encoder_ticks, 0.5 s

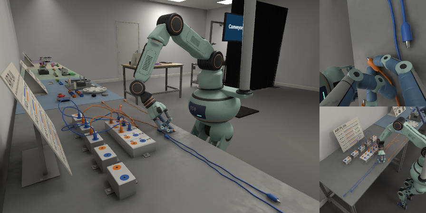R joints -4 49 97 36 62 24, 387 164 15, -45 49 -75, 52 -54 -67, 19, tips 0 28 103, 12 3 146, -12 3 146. Torso joints 286. Base. Camera 904 837 390, -53 -80 -30, -83 55 1
1997,2602,3146,2454,2750,2322,19,0,28,103,12,3,146,-12,3,146,286,0,0,2048

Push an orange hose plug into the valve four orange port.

1996,2605,3147,2455,2747,2320,3,0,29,102,-6,1,136,6,0,135,286,0,0,2048
